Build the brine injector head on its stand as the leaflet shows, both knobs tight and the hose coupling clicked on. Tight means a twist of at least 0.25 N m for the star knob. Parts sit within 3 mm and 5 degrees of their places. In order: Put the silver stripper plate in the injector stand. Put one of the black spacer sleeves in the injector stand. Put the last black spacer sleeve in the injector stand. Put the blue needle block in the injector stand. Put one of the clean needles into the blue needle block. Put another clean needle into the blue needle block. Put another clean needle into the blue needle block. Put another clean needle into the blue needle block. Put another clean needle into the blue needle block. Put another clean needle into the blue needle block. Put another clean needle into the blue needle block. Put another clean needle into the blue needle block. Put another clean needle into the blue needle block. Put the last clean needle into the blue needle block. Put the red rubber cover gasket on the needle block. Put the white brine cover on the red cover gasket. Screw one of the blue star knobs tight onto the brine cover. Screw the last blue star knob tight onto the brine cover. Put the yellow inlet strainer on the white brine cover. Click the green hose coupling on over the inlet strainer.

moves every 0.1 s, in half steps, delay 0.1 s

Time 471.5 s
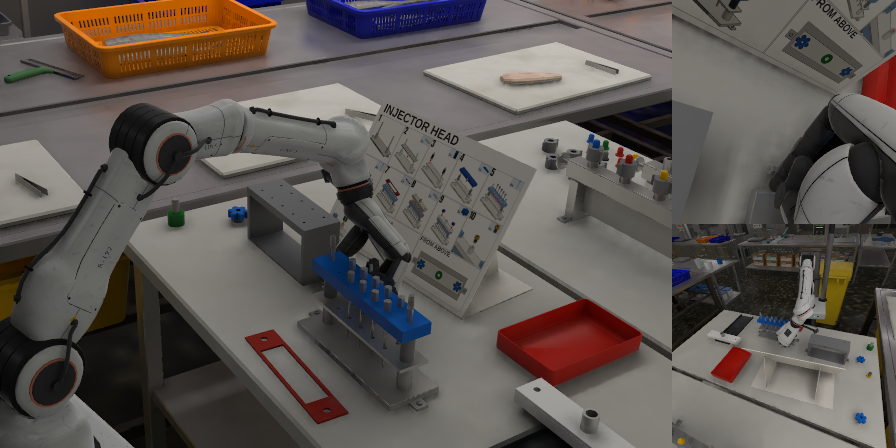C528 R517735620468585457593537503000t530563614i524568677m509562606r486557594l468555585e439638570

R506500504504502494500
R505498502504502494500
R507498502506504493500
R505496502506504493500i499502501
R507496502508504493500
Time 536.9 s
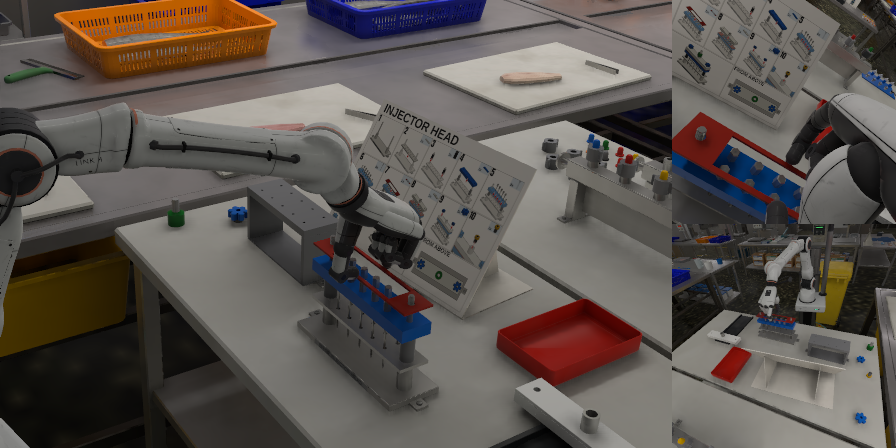C528 R520700588495600508583500555031t523530656i523600656m509564589r486561580l469559572e405622520

R499502498
hold
hold
R497498499
hold
hold
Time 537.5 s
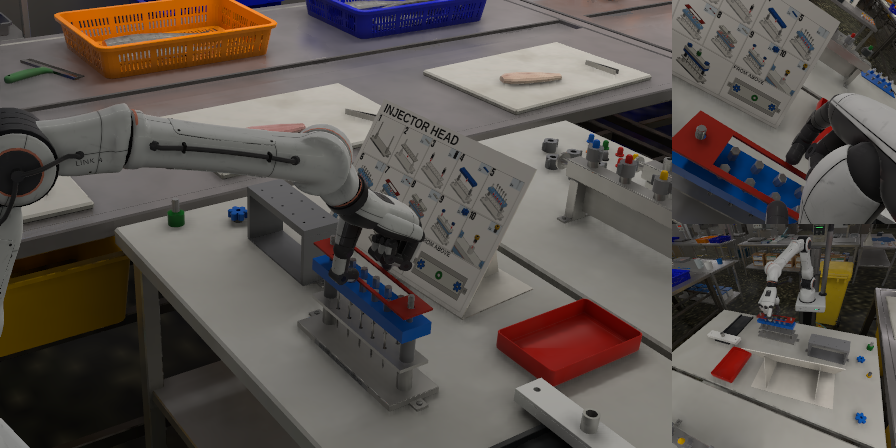C528 R520701588495600508584500555031t523530656i523600656m509564589r486561580l469559572e405622520

hold
R499500498
R499502498
R498504501
R497504499498500501500
R497504499
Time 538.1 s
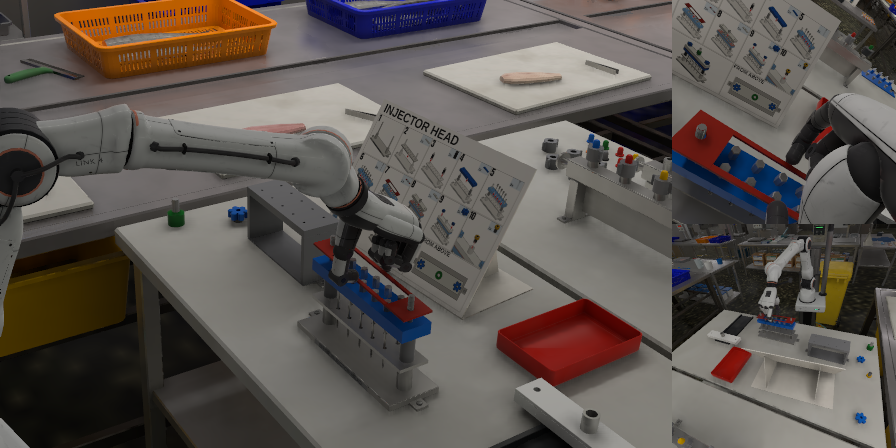C528 R520702588495600508584500555031t523530656i523600656m509564589r486561580l469559572e405622520

hold
R498502501499500498500
hold
R497500499
hold
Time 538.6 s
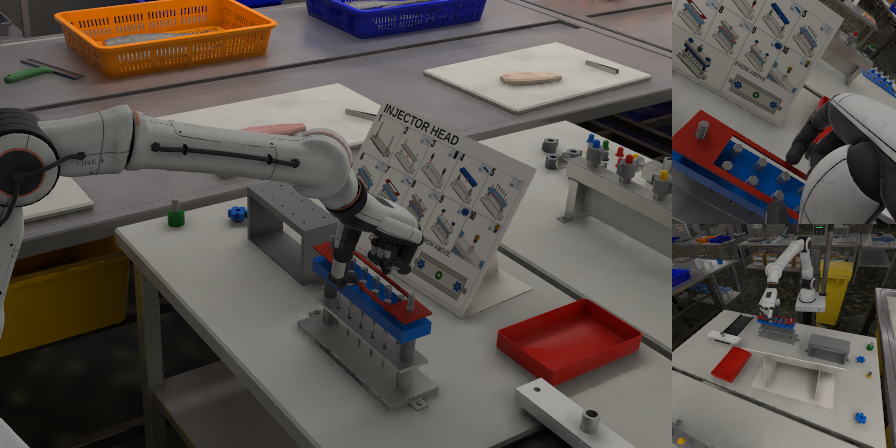C528 R520703588495600506584501555031t523530656i523600656m509564589r486561580l469559572e405623520

hold
hold
R499500498
hold
R497502499
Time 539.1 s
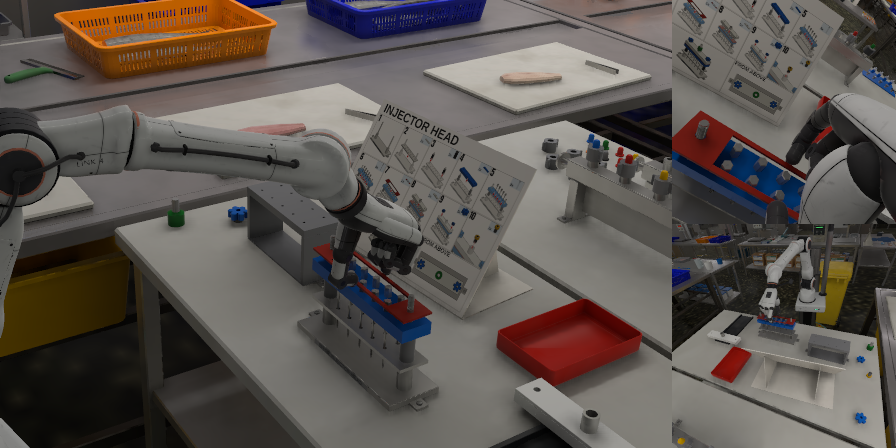C528 R520703588495600506584501555031t523530656i523600656m509564589r486561580l469559572e405622520

R498502501
R498504501
hold
R499504498499500498500
R499504498
